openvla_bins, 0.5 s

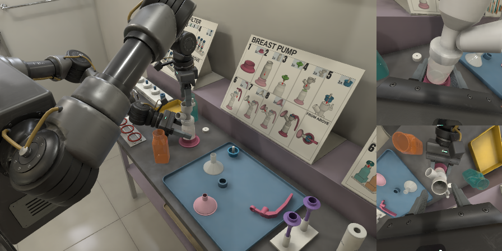R -8 -98 997, 6 81 59, -25 -56 79, 58. L 5 23 1087, 94 34 8, -15 59 -79, 51. Base. Camera 710, -6 -81 -59

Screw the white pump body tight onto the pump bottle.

129 146 141 128 127 127 135 128 128 128 128 128 128 103 128 128 128
